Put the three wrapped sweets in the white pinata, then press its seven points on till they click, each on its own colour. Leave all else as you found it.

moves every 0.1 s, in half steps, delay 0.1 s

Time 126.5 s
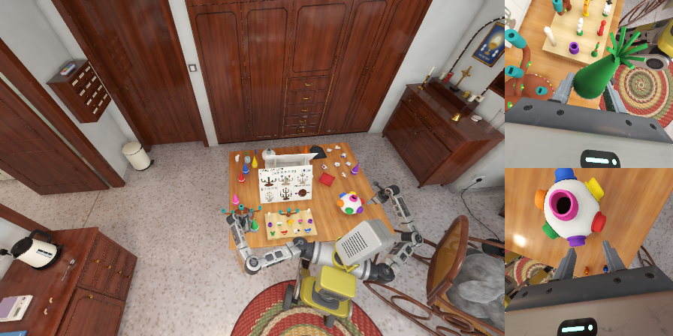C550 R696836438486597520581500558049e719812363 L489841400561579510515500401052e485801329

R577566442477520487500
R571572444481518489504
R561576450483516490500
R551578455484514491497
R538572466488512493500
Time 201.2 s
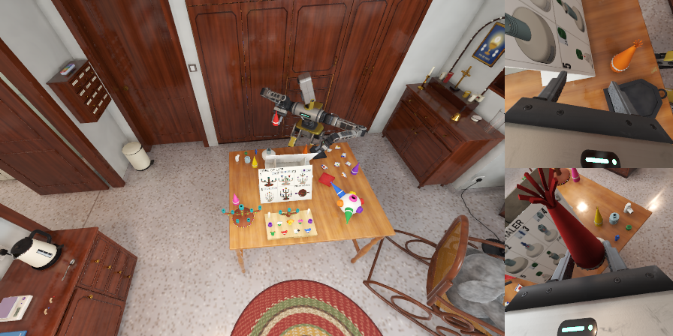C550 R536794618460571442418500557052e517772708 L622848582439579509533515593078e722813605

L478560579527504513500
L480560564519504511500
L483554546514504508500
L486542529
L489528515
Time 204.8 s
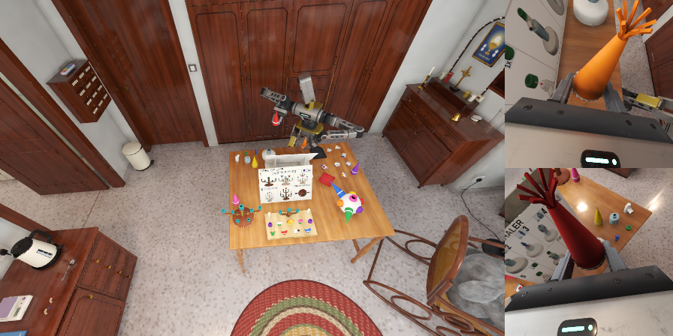C550 R536794618460570442418500557052e518772708 L601849600428570501502501600053e712806596

L483428490501462498500
L486428492500462500500
L490426494502462501500
L491426492502462501500
L493426492500462500500e461438503
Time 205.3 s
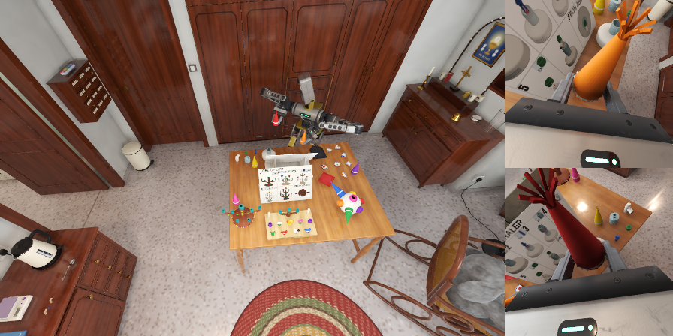C550 R536794618460570442418500557052e518772708 L597829598432570477467500595053e703794594

L496428495500462500500e462432510
L498428496500462500500
L499426497501462498500
L501426498501462498500
L503428499500462500500
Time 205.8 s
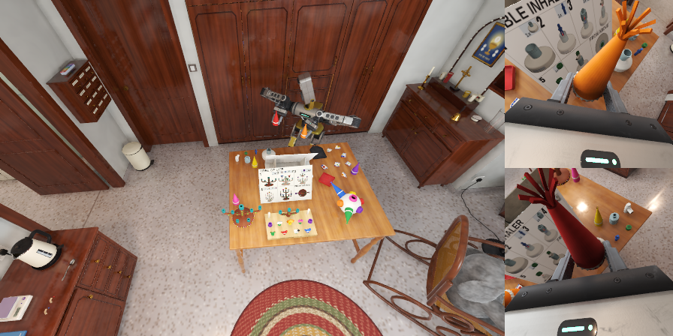C550 R536794618460570442418500557052e518772708 L596811597443570457439500580053e695780597

L504436500500466500500
L503446502500472500500
L503462502500480500500e483466522
L503476502500488500500
L503488499500494500500
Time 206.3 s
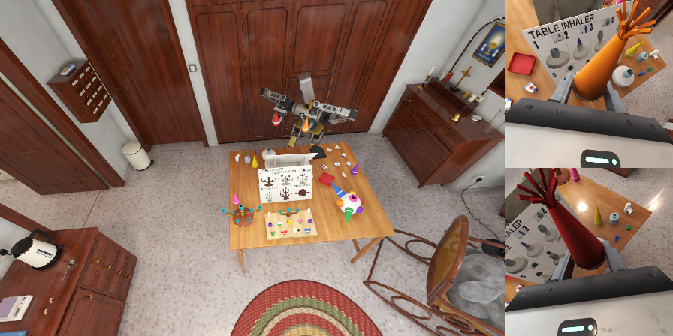C550 R536794618460570442418500557052e517772708 L597795597458571443419500559053e687766604

hold
hold
hold
B499500498
B498500491
B496500480
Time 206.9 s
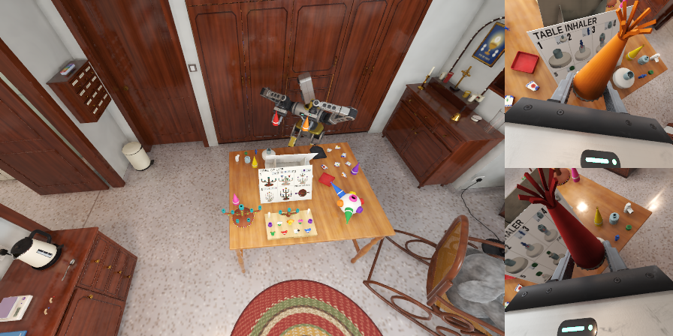C550 R536794619459571442418500557052e518772709 L597794597459571442418500558053e686766604

R499500502 L499500502 B493500469
B490500459
L498498503 B488501451
B487501443
R499500502 B485501435
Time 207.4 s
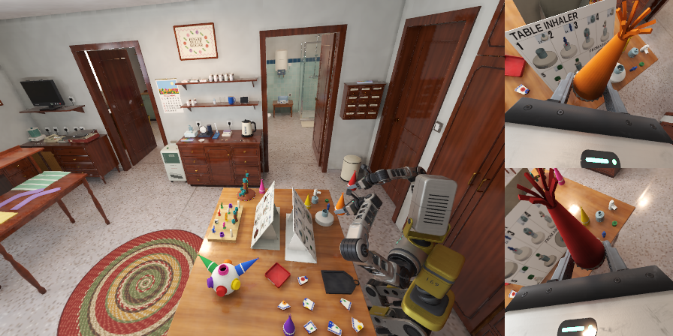C531 R650709526457570556579500561052e741687517 L611709474457571556580500561053e591681388

B484501429
B483501425
L500500500 B482501422
B481501419
B481502419
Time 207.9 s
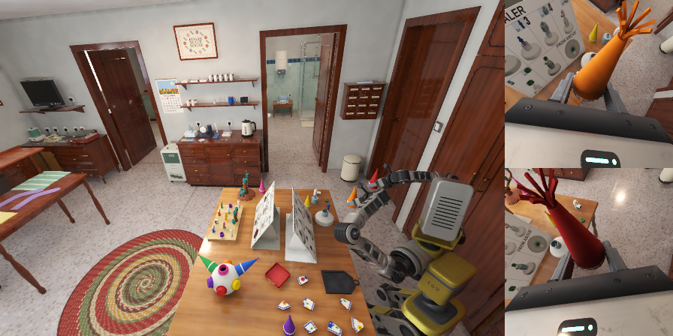C531 R690709527475570566594500535052e777687488 L638709489476571566594500535053e593681414

B482502420
B483501423
B483501427
B484501432
B486501438
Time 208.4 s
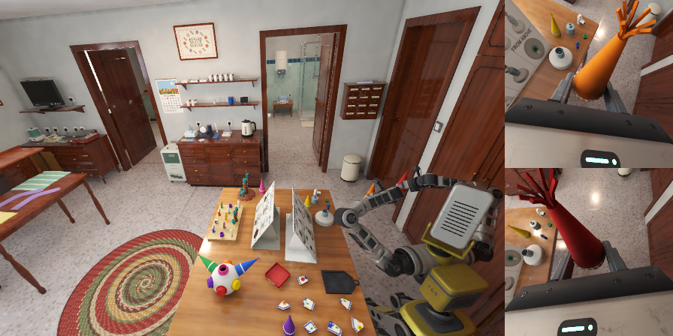C531 R724709517493570571600500510052e796687461 L664709494494571570600500509053e600681431

B488501446
B490500455
L498500499 B492500464
R497500501 B494500474
B496500485
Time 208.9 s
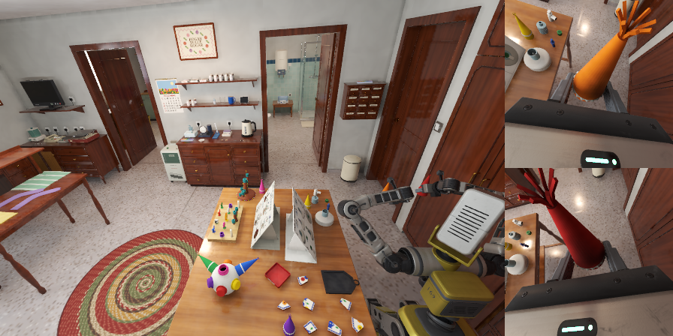C531 R747709505507570571600500491052e807687436 L683709493507571570600500490053e608681444

L496500501
B504500499
B510500499
L501502503 B516500499
B522500498
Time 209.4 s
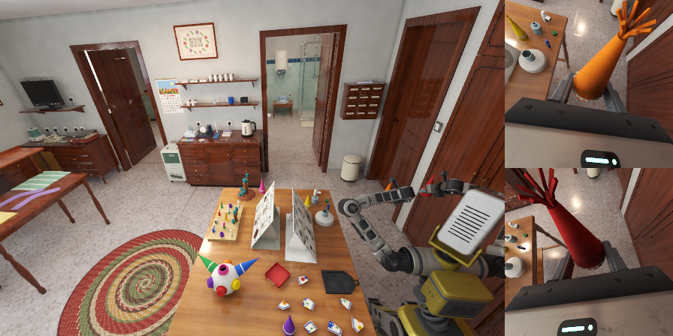C531 R750709505509570570599500488052e808687436 L685709495509571570599500487053e610682449

B527500497
R499500502 B533500497
B538500497
B544500496
B549500495
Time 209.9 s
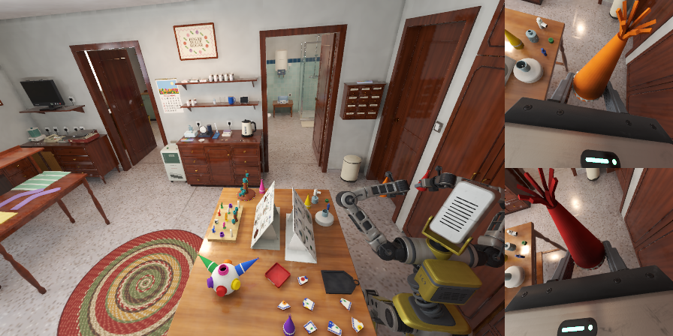C531 R753709522509570570599500487052e811687453 L689709512510571570599500486053e613681469

B553500495
B557499495
B560499494
B564500494
B567500494
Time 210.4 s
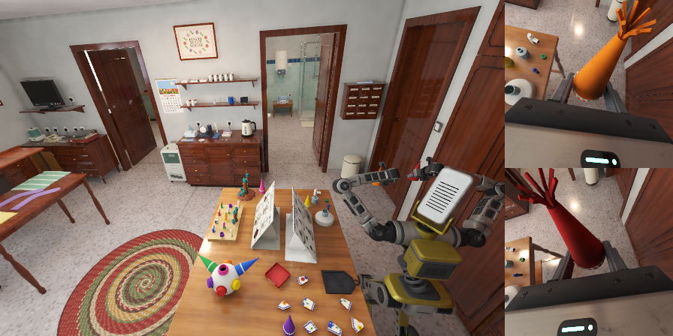C531 R759709547511570570599500485052e815687475 L695709539511571570599500484053e617681494

B570500494
B571499493
B573499493
B574499493
B575500493
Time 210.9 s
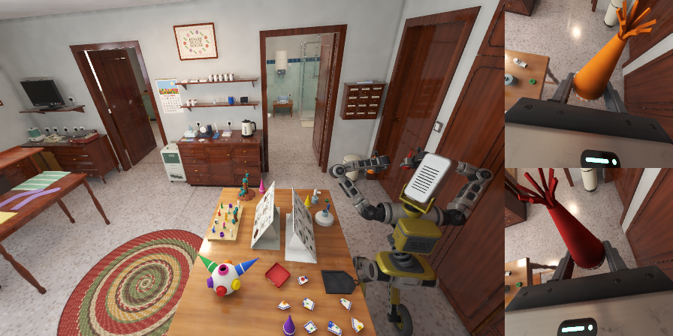C531 R769709587513570570598500482052e824687517 L704709581513571569598500482053e627681542

B574500493
B574500493
B573500494
B572499494
B570499494
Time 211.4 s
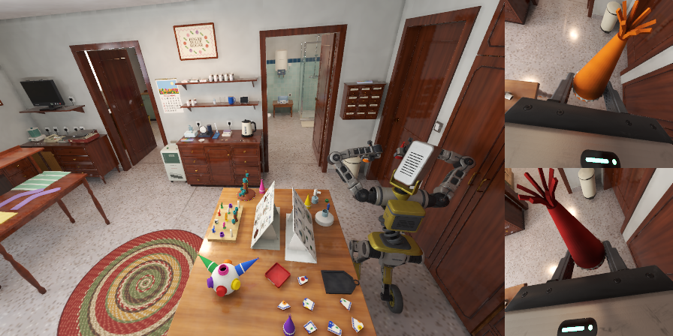C531 R779709625514571569598500480052e832687553 L714709620515571569598500479053e636681583

B568500493
B565500494
B561500494
B558499495
B554500495
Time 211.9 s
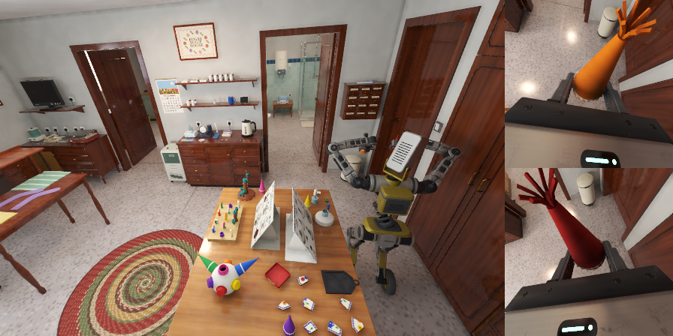C531 R788709655516571569597500478052e839687579 L723709652516571569597500477053e643681612

B549500496
B544500496
B539500496
B534500496
B529500497
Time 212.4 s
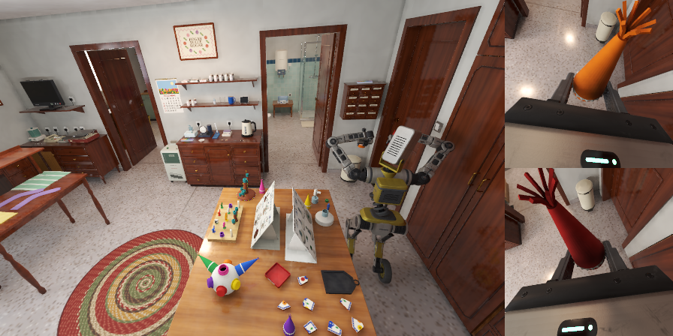C531 R797709681517571569597500476052e846687605 L732709679517571568597500475053e651681642

B523500498
B517500499
B511500499
B506500500
B504500502
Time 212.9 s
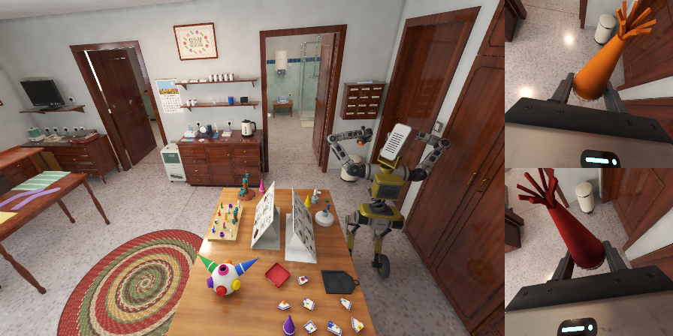C531 R800709690517571569597500475052e848687613 L735709688518571568597500475053e654681651

B506500507
B512500513
B519500519
B526500524
R499502502 B531501530
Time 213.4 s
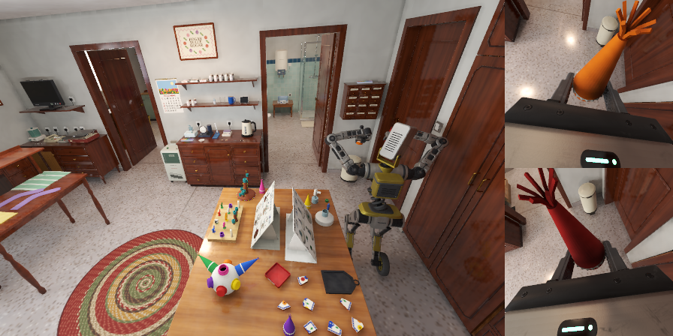C531 R797709696515570569598500479052e848687621 L732709692516571569598500478053e652681652

B536501536
L497500501 B541501541
R499500502 B546502545
B550503550
R497500501 L498500499500498500500 B554503555
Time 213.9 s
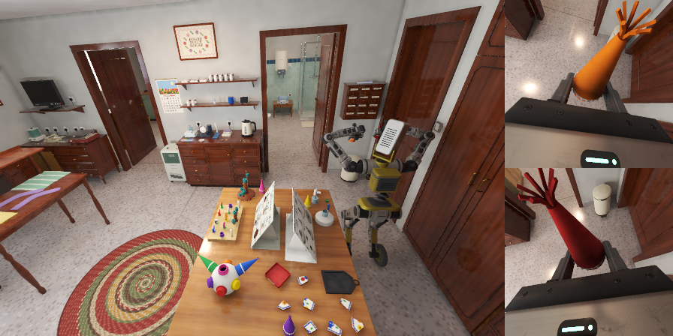C531 R785709723505570571600500492052e846687655 L721709710506571571600500492053e647682659

R497500501 L498500499 B558503559
B562503562
B565504565
B568504568
R498500499 B570505570
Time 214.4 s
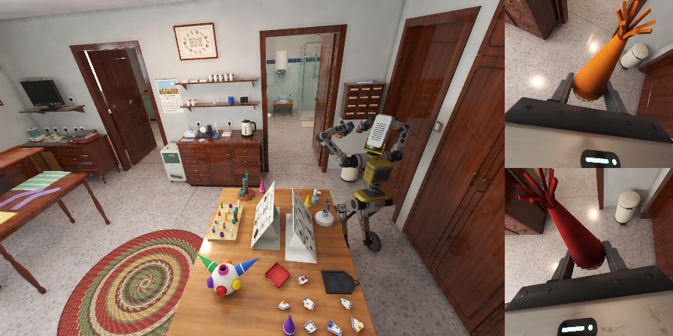C531 R757709761489571570599500515052e831687708 L698709734489571570599500515053e637681668

B572505572
B573505573
R498500499 B574505574
B575505575
B575505575
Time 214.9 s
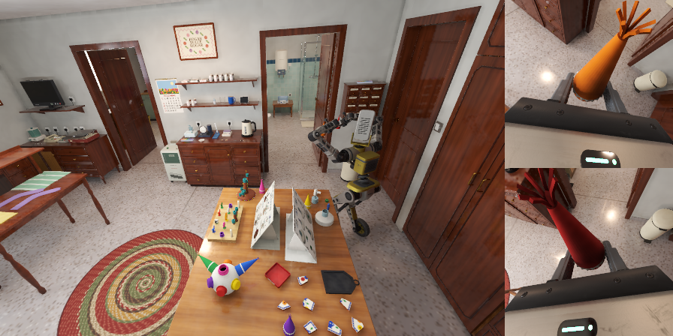C531 R708709800469571564590500543052e790687778 L659709757469571564590500543053e619681677

B574505574
B573505573
B571505572
B570504570
B567504567
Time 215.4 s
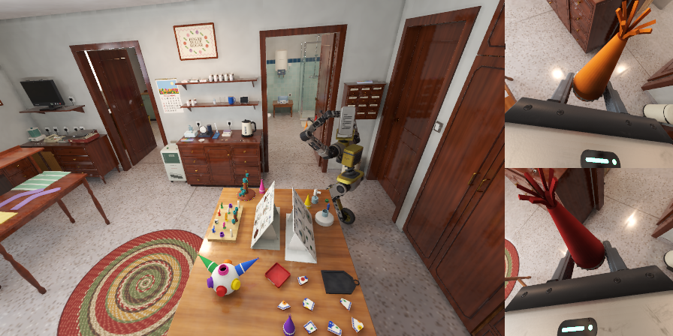C531 R654709822453571553575500566052e740687823 L619709768453571553575500566053e603681680

L500500500 B564504564
B561503561
B558503558
B554503554
B549502550
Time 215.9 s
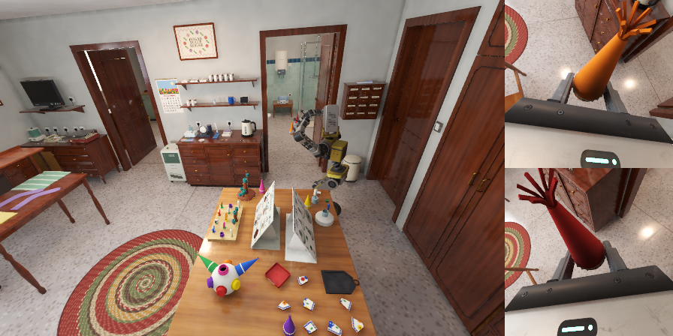C531 R606709829442571541558500581052e691687848 L584709768442571541558500582053e589681679

B545501545
B540501540
R502500501 B535501534
B529501529
B523501524
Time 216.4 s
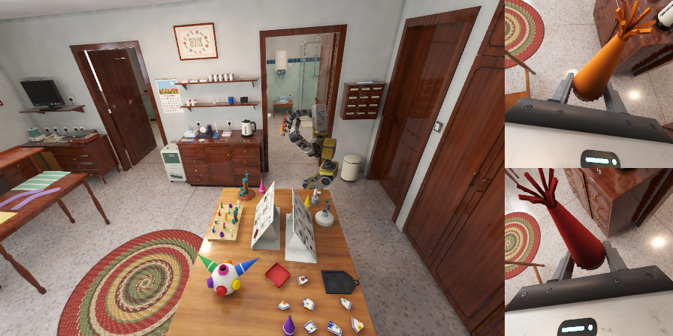C531 R576710828437571532546500589052e662687858 L563709764437571532546500589053e582681677

R502498501 L502500501 B518500518
R502498501 L501500503 B512500512
B506500506
B503500502
B506500502
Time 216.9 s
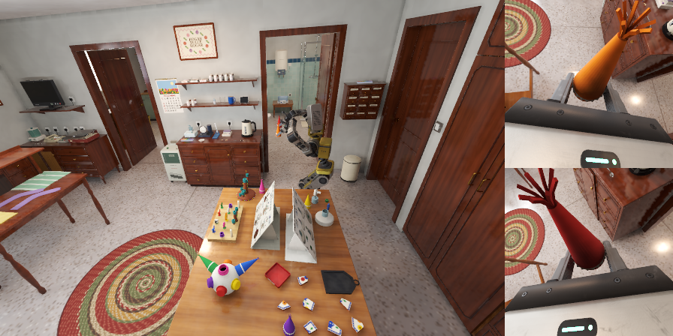C531 R564709826435571529540500591052e648687861 L555709762435571528540500592053e578681676

L500500500 B512500505
R497502501 B519500508
B525500511
B530500513
B536501516
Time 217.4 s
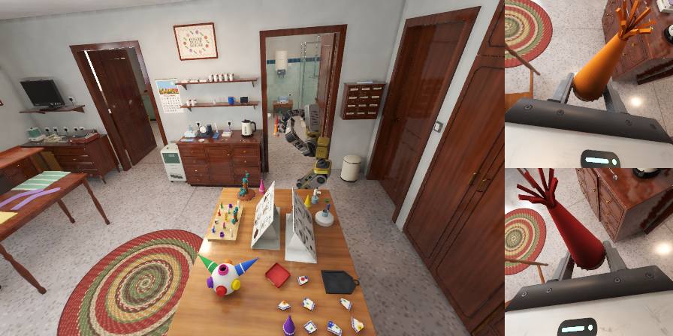C531 R556709827434570527538500592052e639687864 L548709762435571527538500592053e573681677

B541501518
B546501520
B550501522
L500500500 B555501524
B559501525
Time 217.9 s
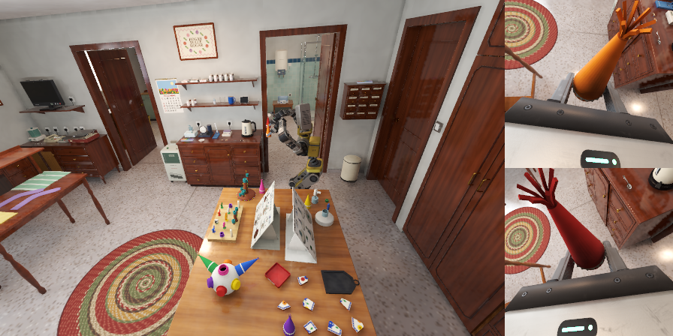C531 R526709828432570522531500595052e602687872 L524709763433571522531500595053e553681680

B563501527
B565502528
B568502530
B570502531
B573502532
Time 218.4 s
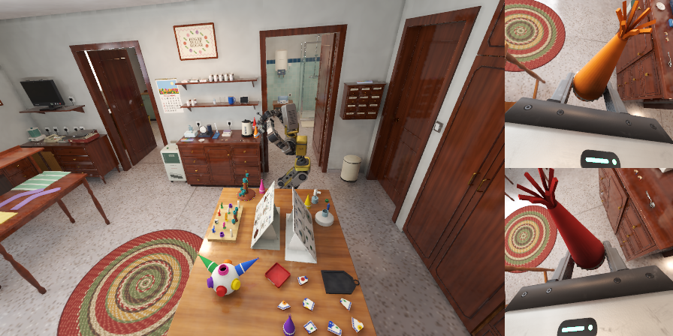C531 R486709826431570515521500598052e556687878 L490709761431571515520500598053e528681682

B574502532
L499500497 B574502532
B574503532
R501500498 B575503532
B574502532
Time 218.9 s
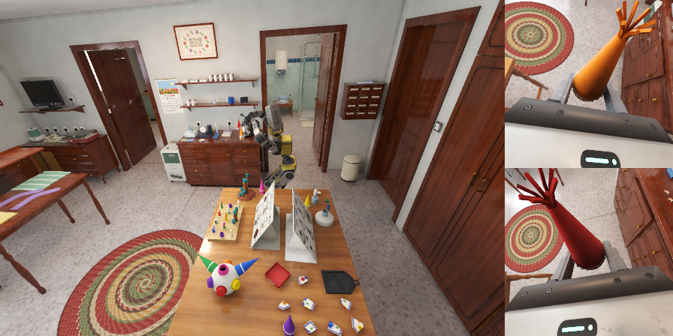C531 R441709818429570506509500600052e504687878 L453709754429571506509500600053e500681680

B572502532
B571502531
B569502530
B566501528
B562501527
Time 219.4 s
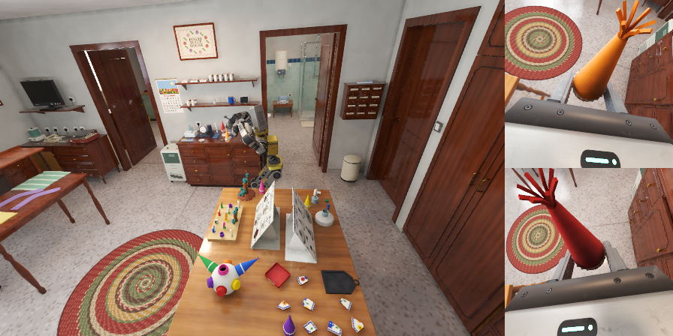C531 R398710806429571498497500600052e455687873 L417709744429571498497500600053e473681676

R502498501 B559501526
B555502524
B551501522
B547501520
B542501518
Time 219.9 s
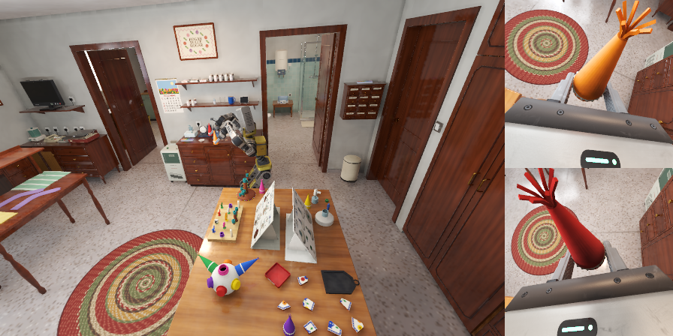C531 R366709793430571492488500599052e418687865 L391709733430571492488500599053e454681670

L499500502 B536501516
B530500513
B525500511
B519500508
B513500506
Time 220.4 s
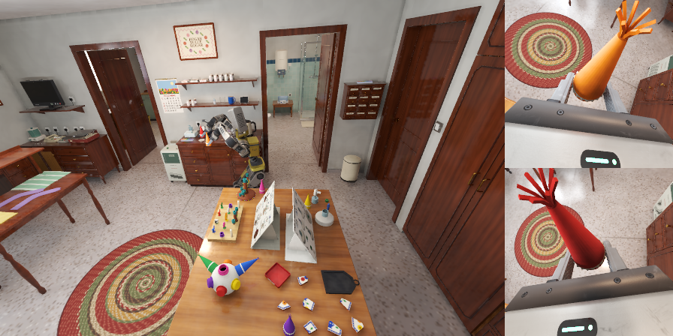C531 R349709784430571488483500599052e398687860 L376709726430571488483500599053e443681667

B507500503
hold
hold
hold
hold
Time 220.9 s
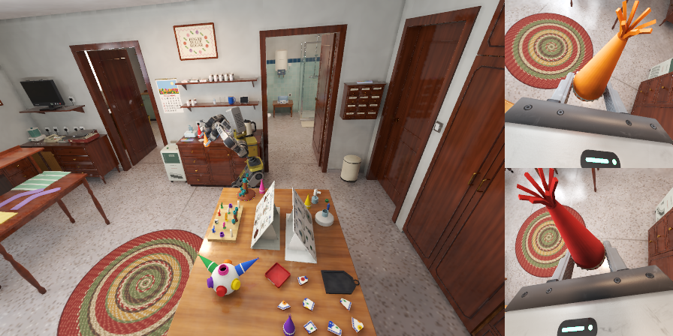C531 R346709783430570487482500598052e396687859 L374709725430571487482500598053e442681666

L500500500
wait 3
B503500502
B507500504
B511500507
B515500509
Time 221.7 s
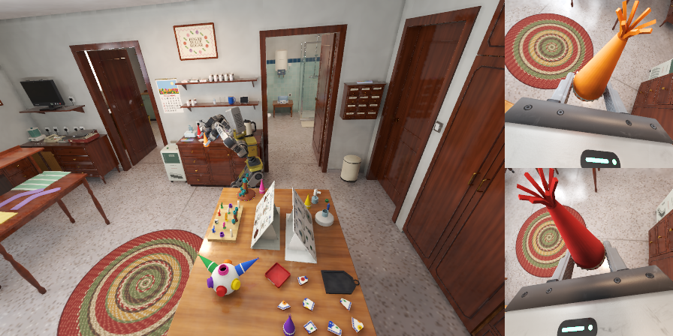C531 R344709782430570487482500598052e395687858 L373709723430571487481500598053e441681666

B519500511
B522500513
B526501516
B529501518
B533501519
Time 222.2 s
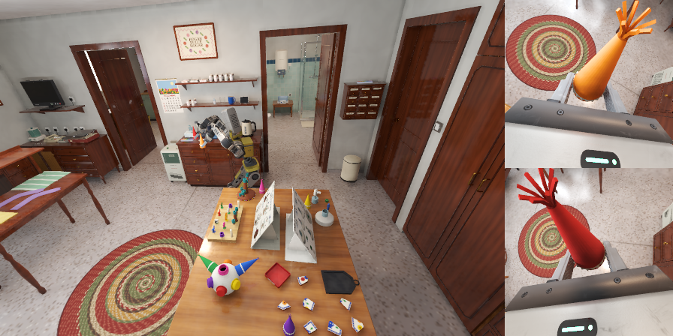C531 R331709772431570483476500597052e376687851 L363709715431571483476500597053e434681662

B536500521
B539500524
B542501526
R501500498 B546502527
B549502529
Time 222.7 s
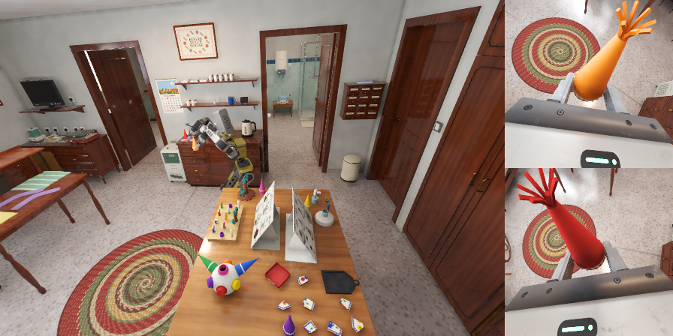C531 R313709757433570478468500595052e355687841 L349709703433571478468500595053e426681656

B552501531
B554501533
L501500498 B557502534
B560502536
B562502537
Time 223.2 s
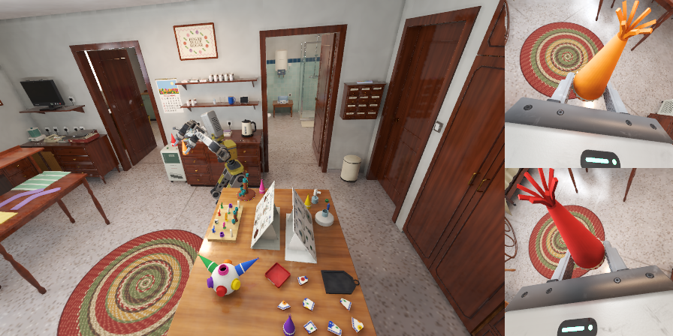C531 R285709728436570469456500590052e312687815 L329709680436571469456500590053e409681643

B564502539
B566503540
B568503541
B569503542
B571502543
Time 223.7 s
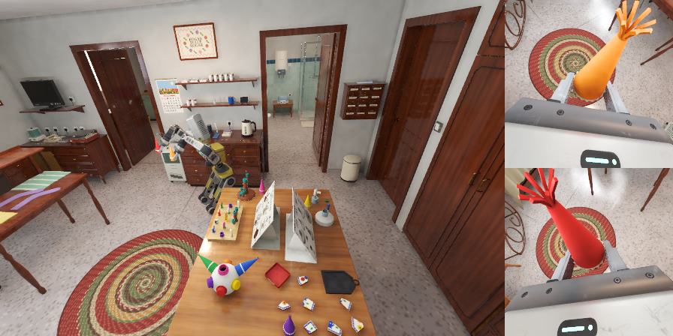C531 R259709692442571460443500582052e273687782 L309709651442571460443500582053e395681626

B573503544
B574503544
B575503545
B576503546
B576503546
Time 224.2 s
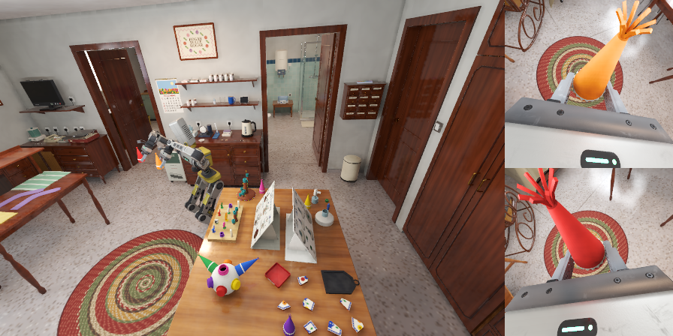C531 R237709649449570450430500571052e236687740 L293709616449571450430500571053e382681606

B577503546
B577503546
R501500498 B577504547
R501500498 B577504547
B577503546
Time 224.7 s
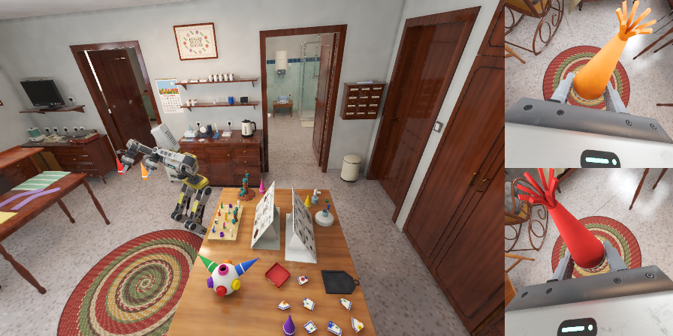C531 R222709599459571442419500558052e205687689 L283709577459571442419500558053e372681583

B577503546
B576503546
B575503545
B574503544
B573503544
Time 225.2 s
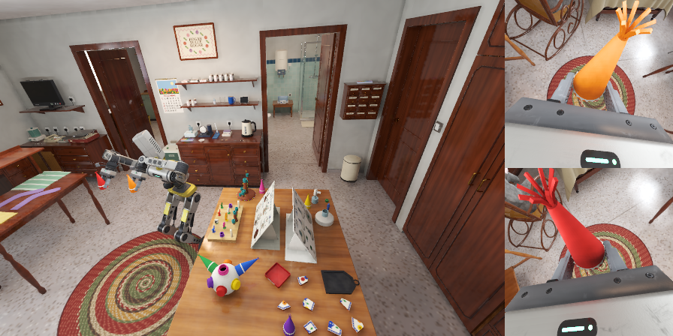C531 R216709550469571436410500544052e184687635 L280709538469571436410500543053e366681559

B572503544
B570503542
B569502541
B567502540
B565502539
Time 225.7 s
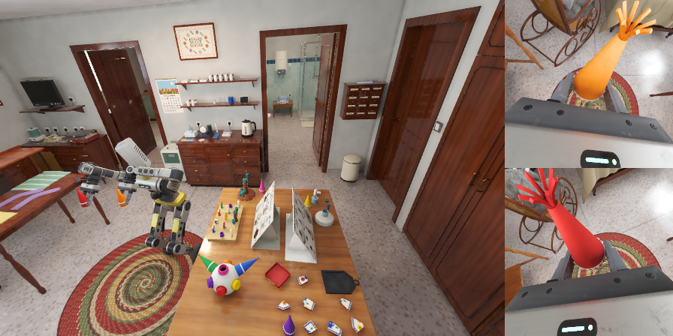C531 R217709508478571432405500530052e174687593 L282709506479571433405500530053e365681540

B562502538
B560502536
B558502535
B555502533
L500500500 B552502532
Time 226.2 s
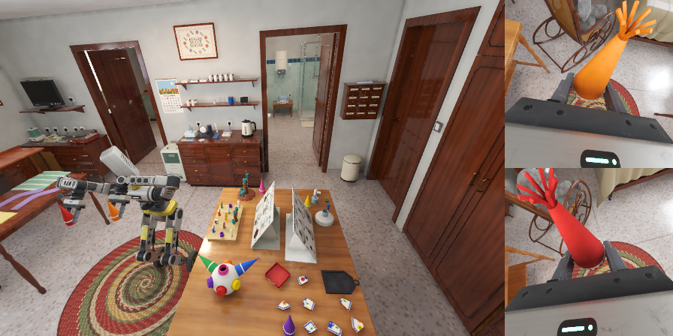C531 R225709464489571430401500516052e170687537 L289709472489571430401500516053e367681517

B550501530
B547501528
B544501526
B540501524
B537501523
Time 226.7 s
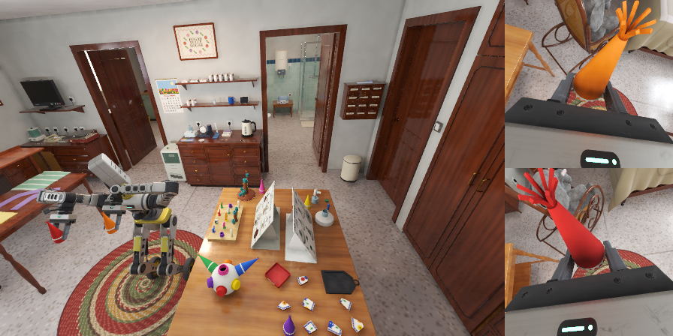C531 R233709438495571429400500506052e171687508 L296709451495571429400500506053e369681504

B534501521
B530500518
R497500501 B527500516
L497500501 B523500514
B520500512
